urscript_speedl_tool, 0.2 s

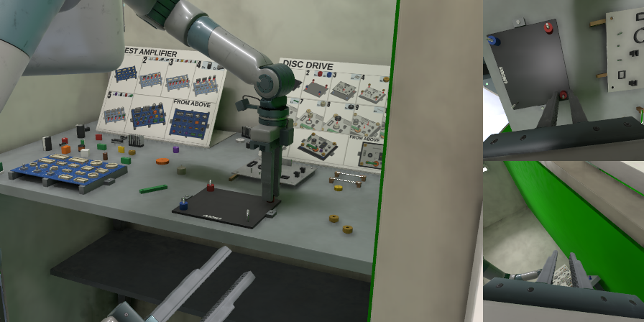R -8 343 620, 64 -46 61, 69 69 -21, 30. L 72 486 1234, 0 100 0, 47 0 88, 24. Base. Camera 512, 0 31 95, 100 -1 0

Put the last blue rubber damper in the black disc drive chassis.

speedl(in_tool([0.000, 0.000, 0.000, 0.00, 0.00, 0.00]), a=5) # right
rq_move(195) # right
speedl(in_tool([-0.003, -0.001, -0.100, 0.00, 0.00, 0.00]), a=5) # left
rq_move(207) # left
set_base([0.000, 0.000, 0.00])
